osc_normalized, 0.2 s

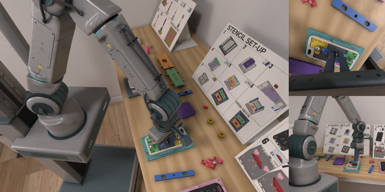R 474 -48 66, 0 7 -100, -65 -76 -5, 11. Camera 504 -362 644, -18 66 -73, 98 14 -11

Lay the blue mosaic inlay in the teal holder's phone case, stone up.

[-0.032, -0.015, -0.067, 0.005, -0.005, -0.083, 0.99]
